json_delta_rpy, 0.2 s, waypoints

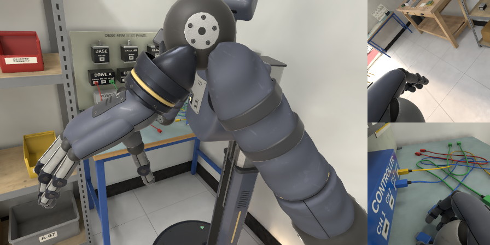R 244 -692 35, -7 -66 -75, -99 10 0, 20, tips 16 23 125, 15 71 126, 6 43 74, -10 40 66, -22 39 59. L 389 470 442, 0 0 -100, -100 0 0, 96, tips 15 12 123, 21 -106 124, 4 -106 125, -13 -107 122, -28 -104 102. Base. Camera 360 731 666, -24 -86 -46, -97 22 9

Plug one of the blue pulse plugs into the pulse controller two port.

{"right": {"position": {"x": 0.9, "y": -0.4, "z": -0.1}, "rotation": {"roll": 0.0, "pitch": 0.0, "yaw": -0.5}, "grip": 0.17, "thumb": {"thumb_x": 0.0, "thumb_y": 3.0, "thumb_z": -1.0}, "index": {"index_x": 0.0, "index_y": -3.0, "index_z": -1.0}, "middle": {"middle_x": -0.3, "middle_y": 0.5, "middle_z": -0.7}, "ring": {"ring_x": -0.1, "ring_y": 0.0, "ring_z": -0.2}, "little": {"little_x": 0.5, "little_y": 0.1, "little_z": -0.8}}}
